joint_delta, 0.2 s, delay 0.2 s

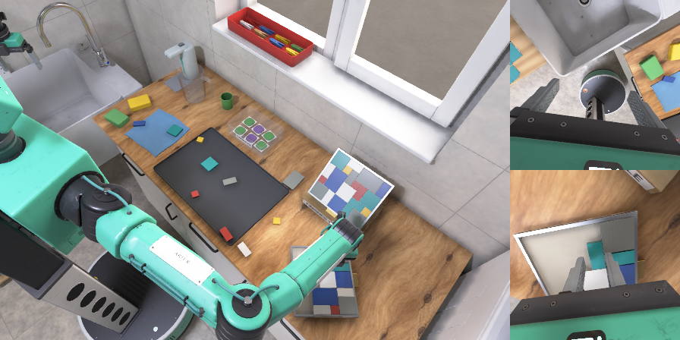R joints 63 97 -85 83 -84 69 -46, 376 -759 49, 0 0 -100, 51 -86 0, 32. L joints 104 98 -79 123 -77 112 -116, 348 506 304, 0 0 -100, 59 -80 0, 110. Torso joints 695. Base. Camera -38 -731 1065, 48 29 -83, 52 -85 0

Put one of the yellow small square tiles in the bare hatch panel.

R556511498629451546633505 L499500499501499498500500 T501 B500500500
